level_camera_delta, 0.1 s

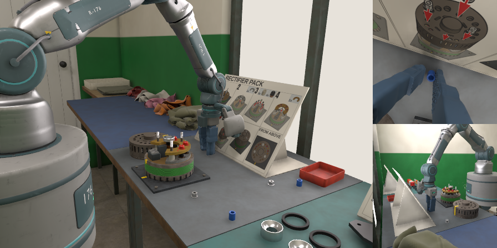R 86 387 1007, 0 100 0, 51 0 -86, 20. Camera 399, 0 27 96, 100 0 0

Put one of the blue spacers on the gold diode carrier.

R500500500500500500496
